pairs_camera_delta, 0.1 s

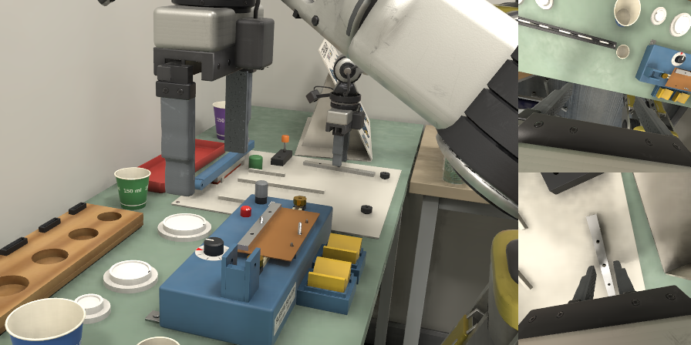R 187 -33 1397, -4 95 32, 41 -28 87, 32. L -40 -13 499, -4 95 32, 31 -29 90, 110. Base. Camera 1261, 4 -95 -32

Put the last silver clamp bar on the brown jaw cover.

R: position x=-1 y=+7 z=+3 rotation rx=+0.0 ry=+0.5 rz=+0.2 | L: position x=+0 y=+0 z=+0 | base forward=+0 left=+0 turn_left=+0.0
